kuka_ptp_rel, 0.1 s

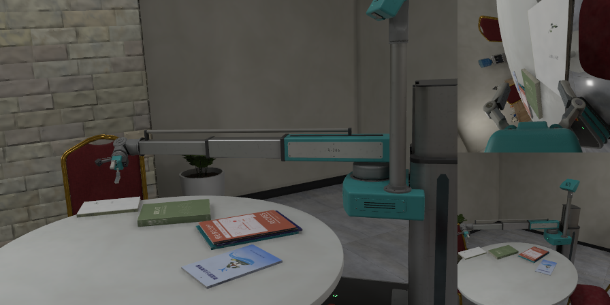R joints -1 301 301 61 -105 -8, 1077 189 105, -28 84 -46, 14 -44 -89, 70. Torso joints 426. Camera -81 1807 573, 36 -91 -20, -93 -35 -6

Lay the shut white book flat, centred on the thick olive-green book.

PTP_REL {A1 -0.01, A2 -0.1, A3 -0.1, A4 -0.11, A5 0.02, A6 -0.03}
SET_torso({t1 -10.6})
